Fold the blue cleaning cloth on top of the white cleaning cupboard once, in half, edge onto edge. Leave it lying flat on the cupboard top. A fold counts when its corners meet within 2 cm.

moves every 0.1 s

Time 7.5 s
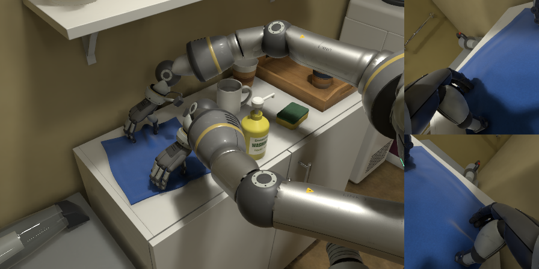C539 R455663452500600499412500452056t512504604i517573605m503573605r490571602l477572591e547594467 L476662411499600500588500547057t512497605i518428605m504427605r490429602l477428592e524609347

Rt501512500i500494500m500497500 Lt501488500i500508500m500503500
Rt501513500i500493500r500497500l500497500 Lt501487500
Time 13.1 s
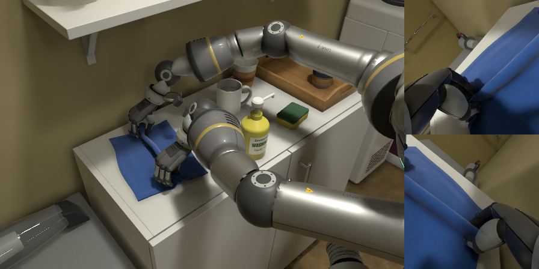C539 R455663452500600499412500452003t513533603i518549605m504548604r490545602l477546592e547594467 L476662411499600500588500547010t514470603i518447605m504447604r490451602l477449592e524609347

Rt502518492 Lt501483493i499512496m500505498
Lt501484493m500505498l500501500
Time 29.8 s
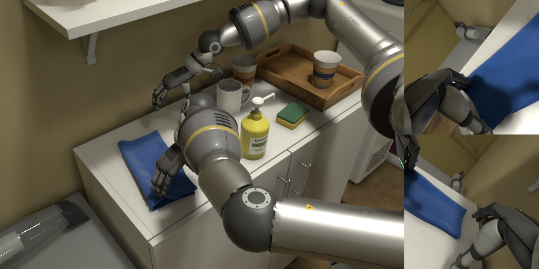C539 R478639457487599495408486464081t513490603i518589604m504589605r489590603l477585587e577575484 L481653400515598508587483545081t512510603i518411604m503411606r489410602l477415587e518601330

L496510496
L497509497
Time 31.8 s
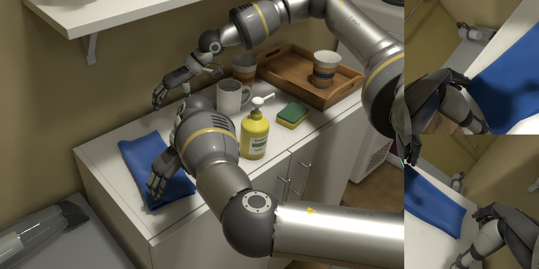C539 R478639457487599495408486464081t513490603i518589604m504589605r489590603l477585587e577575484 L479650396514599507588484545081t512510603i518411604m503411606r489410602l477415587e517599327

L509478495498505504500
L509479494498505503500
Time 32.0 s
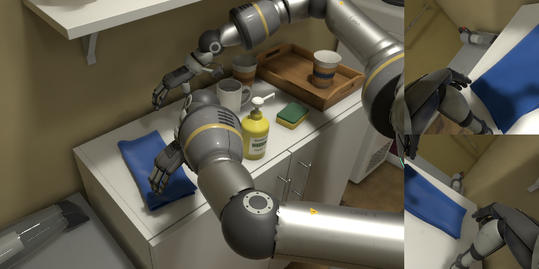C539 R478639457487599495408486464081t513490603i518589604m504589605r489590603l477585587e577575484 L481645395511599506590487542081t512510603i518411604m503411606r489410602l477415587e517596325

L510480493498505503500e499484489
L510480492499505503500
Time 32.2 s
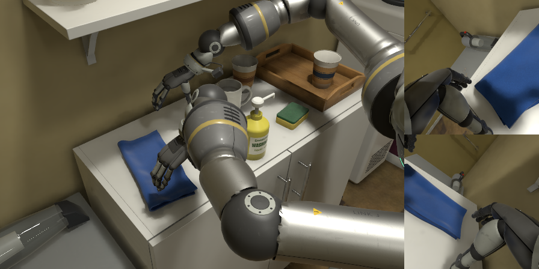C539 R478640457487599495408486464081t513490603i518589604m504589605r489590603l477585587e577575484 L483641394509599504592490539081t512510603i518411604m503411606r489410602l477415587e517593322

L511480491499505503500
L512480490499505503500
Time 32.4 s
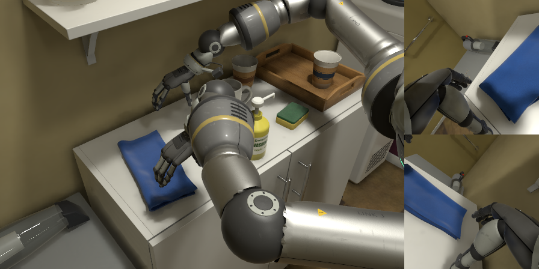C539 R478639457487599495408486464081t513490603i518589604m504589605r489590603l477585587e577575484 L486636392507600503593492535081t512510603i518411604m503411606r489410602l477415587e516590319

L513483489499505503500
L514484487499505502500
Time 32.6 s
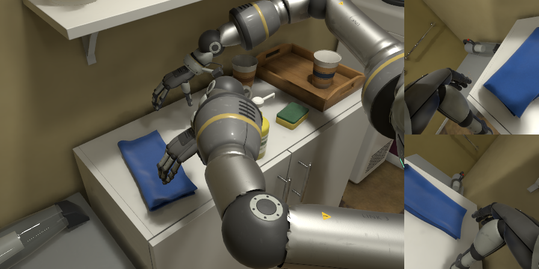C539 R478639457487599495408486464081t513490603i518589604m504589605r489590603l477585587e577575484 L488632389504600502595495531081t512510603i518411604m503411606r489410602l477415587e516588316

L515484485499505502500
L515484485499505503500e502486483
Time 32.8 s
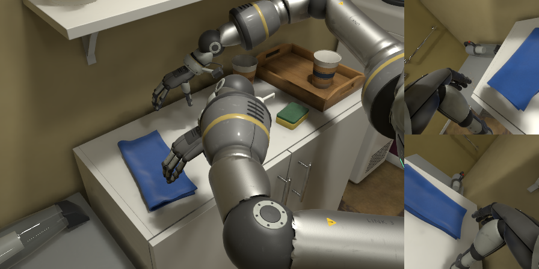C539 R478639457487599495408486464081t513490603i518589604m504589605r489590603l477585587e577575484 L492629386503600501596497528081t512510603i518411604m503411606r489410602l477415587e517586312

L514485485499505503500e504480482
L513487485499505502500e505478483
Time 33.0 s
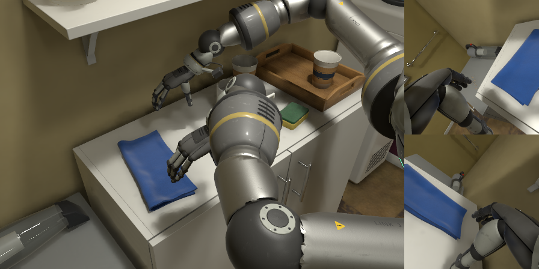C539 R478639457487599495408486464081t513490603i518589604m504589605r489590603l477585587e577575484 L495626383500600501597500524081t512510603i518411604m503411606r489410602l477415587e517582308

L509492490e504486489
hold
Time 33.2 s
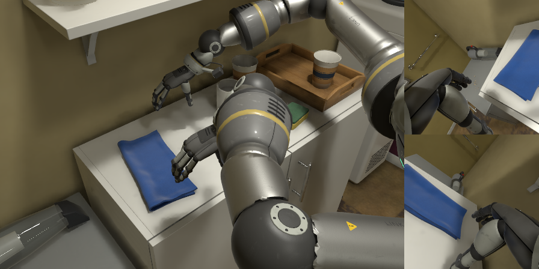C539 R478639457487599495408486464081t513490603i518589604m504589605r489590603l477585587e577575484 L497623380499600500598501521081t512510603i518411604m503411606r489410602l477415587e518578305

hold
hold
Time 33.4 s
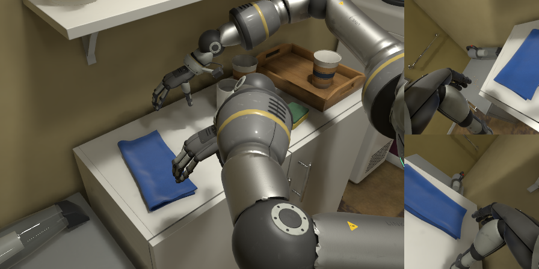C539 R478639457487599495408486464081t513490603i518589604m504589605r489590603l477585587e577575484 L497624380500600500598500522081t512510603i518411604m503411606r489410602l477415587e518578305

hold
hold
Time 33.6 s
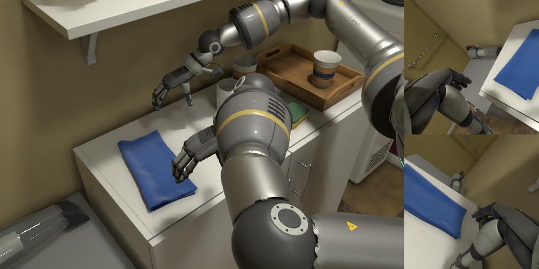C539 R478639457487599495408486464081t513490603i518589604m504589605r489590603l477585587e577575484 L497624380500600500598500522081t512510603i518411604m503411606r489410602l477415587e518578305

hold
hold
